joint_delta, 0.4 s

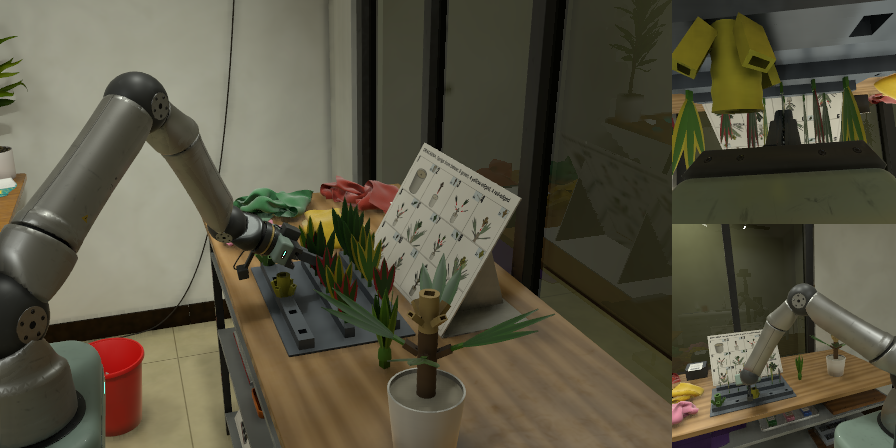R joints -49 49 0 98 -108 43 144, 585 406 79, 86 0 -50, 0 100 0, 2. Torso joints 505. Base. Camera 230 -918 703, 26 89 -37, 96 -29 -2

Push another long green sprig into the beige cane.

R500467502504531501462499 B500500500
